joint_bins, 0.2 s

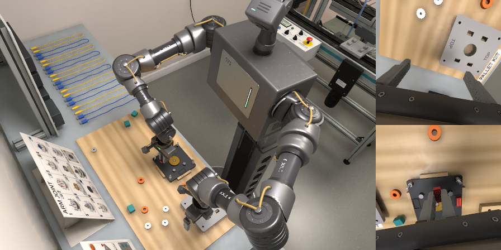R joints 80 6 -112 107 -71 -16 -6, 394 -60 98, 1 0 -100, 26 -96 0, 13. L joints 96 36 -124 123 -61 -12 96, 408 260 156, 0 0 -100, -97 -24 0, 110. Torso joints 905. Base. Camera 715 572 1250, -35 -51 -79, -87 49 7

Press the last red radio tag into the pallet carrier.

131 103 118 131 134 130 169 0 128 128 128 128 128 128 128 255 128 128 128 128
